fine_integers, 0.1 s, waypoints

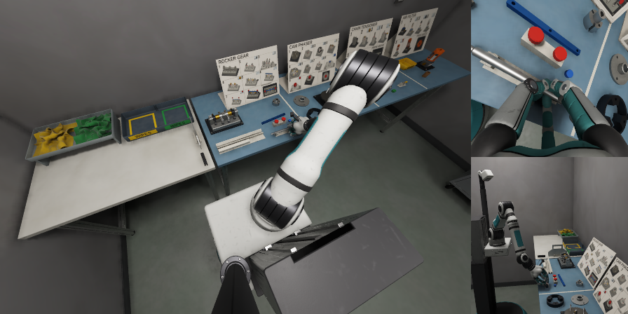R 466 -415 34, 67 -1 -75, -24 -95 -21, 11, tips 0 -9 147, 4 -1 145, 6 8 148, -16 14 144, -22 -3 145. Base. Camera 3 158 783, 46 -20 -87, -39 -92 0
46573,-41453,3376,-28009,4582,-10718,1104,0,-881,14742,392,-58,14492,597,832,14802,-1630,1406,14426,-2183,-287,14506,0,0,0

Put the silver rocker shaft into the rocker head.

46560,-41419,4298,-27954,4626,-10714,3198,0,2358,12115,-3006,923,10899,-1903,-2585,10722,948,-1323,11601,1649,435,11539,-3,-1,-3
